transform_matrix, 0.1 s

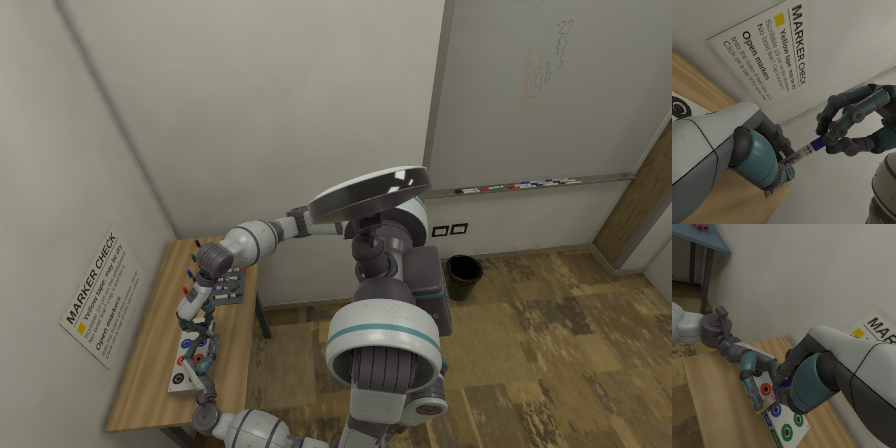R 608 -7 1031, 3 -3 -100, 69 72 0, 4, tips 21 45 152, 33 66 154, 9 73 155. L 612 -11 938, -23 -96 17, -97 22 -3, 9, tips 22 -42 154, 34 -71 156, 9 -71 154. Base. Camera 60 561 2056, 11 -71 -69, -99 -11 -5
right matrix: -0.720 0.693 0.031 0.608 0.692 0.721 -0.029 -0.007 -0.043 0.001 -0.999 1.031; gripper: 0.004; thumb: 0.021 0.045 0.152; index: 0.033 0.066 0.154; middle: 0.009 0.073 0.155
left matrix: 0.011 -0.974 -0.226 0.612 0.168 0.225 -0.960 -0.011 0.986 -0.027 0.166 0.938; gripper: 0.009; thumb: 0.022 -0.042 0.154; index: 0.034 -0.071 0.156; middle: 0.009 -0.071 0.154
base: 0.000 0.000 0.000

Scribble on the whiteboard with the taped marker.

right matrix: -0.720 0.694 0.034 0.608 0.693 0.720 -0.029 -0.005 -0.044 0.003 -0.999 1.043; gripper: 0.000; thumb: 0.020 0.062 0.146; index: 0.032 0.061 0.152; middle: 0.008 0.061 0.149
left matrix: 0.011 -0.974 -0.226 0.612 0.165 0.225 -0.960 -0.011 0.986 -0.026 0.163 0.935; gripper: 0.000; thumb: 0.025 -0.073 0.142; index: 0.030 -0.054 0.148; middle: 0.008 -0.059 0.148
